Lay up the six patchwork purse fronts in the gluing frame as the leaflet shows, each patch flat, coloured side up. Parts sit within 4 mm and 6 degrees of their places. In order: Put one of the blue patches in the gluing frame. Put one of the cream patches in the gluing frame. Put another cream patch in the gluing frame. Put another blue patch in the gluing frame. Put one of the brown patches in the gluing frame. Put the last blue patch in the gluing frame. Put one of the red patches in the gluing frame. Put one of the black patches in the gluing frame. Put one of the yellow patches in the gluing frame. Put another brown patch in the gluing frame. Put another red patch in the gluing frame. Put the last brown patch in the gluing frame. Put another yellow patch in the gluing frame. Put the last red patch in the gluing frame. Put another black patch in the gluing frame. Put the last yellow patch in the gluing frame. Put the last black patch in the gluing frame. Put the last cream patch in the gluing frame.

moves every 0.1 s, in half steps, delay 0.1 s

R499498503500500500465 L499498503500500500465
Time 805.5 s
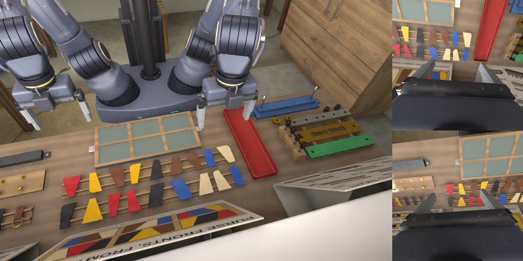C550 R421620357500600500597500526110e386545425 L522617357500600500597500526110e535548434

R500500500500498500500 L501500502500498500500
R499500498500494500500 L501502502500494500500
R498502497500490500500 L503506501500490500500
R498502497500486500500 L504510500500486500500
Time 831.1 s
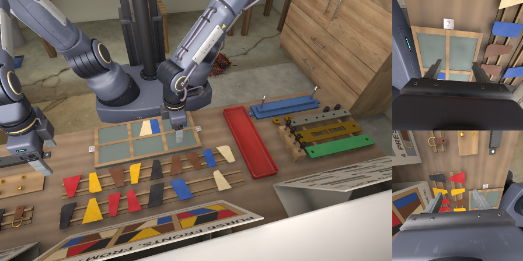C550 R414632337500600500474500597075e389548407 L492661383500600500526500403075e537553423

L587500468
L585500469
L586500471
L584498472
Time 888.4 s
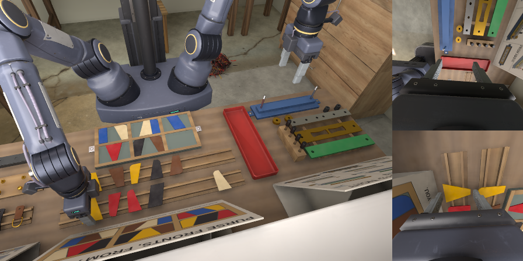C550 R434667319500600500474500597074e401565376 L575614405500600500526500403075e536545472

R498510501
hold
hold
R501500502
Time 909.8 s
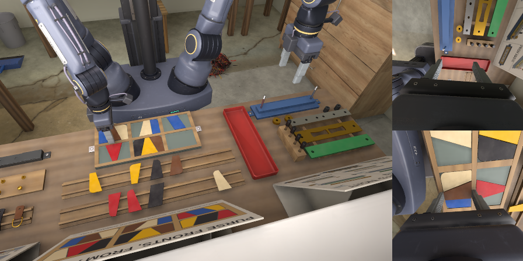C550 R432668387500600501526501403067e401543414 L575614405500600500526500403075e536545472

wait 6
R498500501500500500514
R498500501500500500507
hold
hold
hold
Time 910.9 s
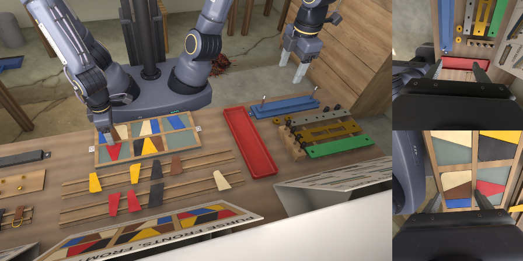C550 R432668387500600501526501403081e402543414 L575614405500600500526500403075e536545472

hold
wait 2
R499490503
R499480503
R501474497
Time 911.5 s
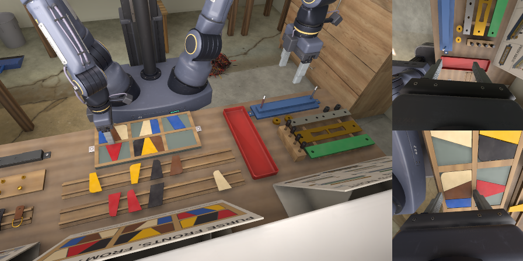C550 R432668387500600501526501403074e401543415 L575614405500600500526500403075e536545472

R500476493
R504478483
R506482472
R509488459
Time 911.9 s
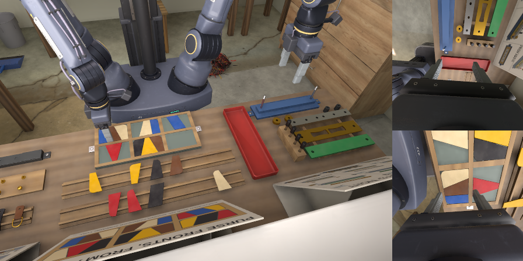C550 R432663385500600501526501403074e397543418 L575614405500600500526500403075e536545472

R512496448
R517498434
R519498422
R522498412
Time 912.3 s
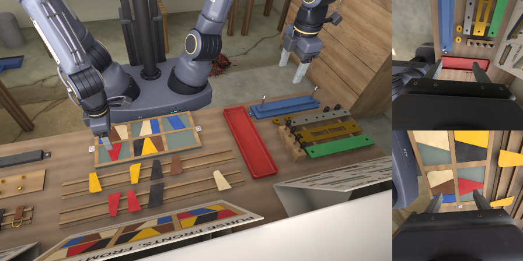C550 R435661374500600501525501403074e402544413 L575614405500600500526500403075e536545472

R522500408
R523502407
R523504409
R523502409
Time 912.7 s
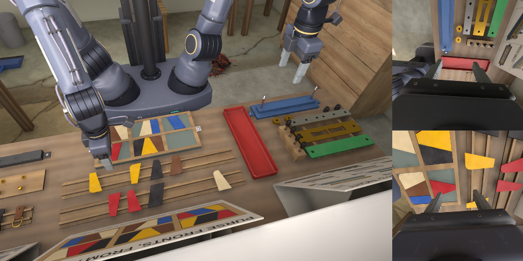C550 R440662355500600501526501403074e412547401 L575614405500600500526500403075e536545472

R522500412497500499500
R520498416
R518498424
R514500436
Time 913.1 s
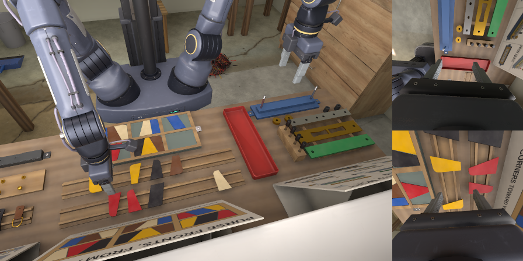C550 R444662337500600501526501403074e419553390 L575614405500600500526500403075e536545472

R510506449
R508512461
R505516475
R503516486
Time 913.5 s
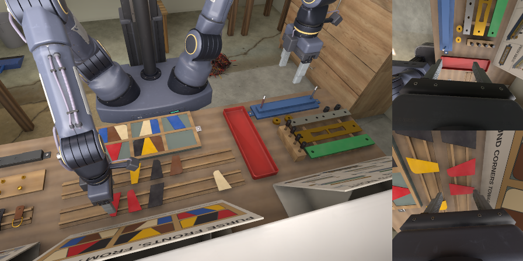C550 R447663325500600501525501403074e423558383 L575614405500600500526500403075e536545472

R500516496
R500516500
R501516502
R500512500
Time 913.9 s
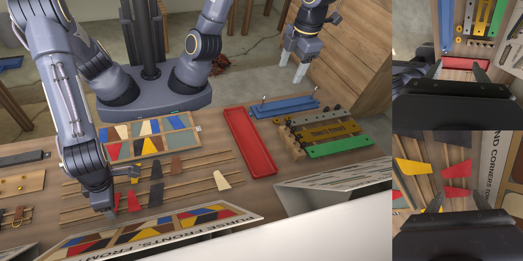C550 R447667323500600500526500403074e424560380 L575614405500600500526500403075e536545472

R498508501
R498504501
hold
hold
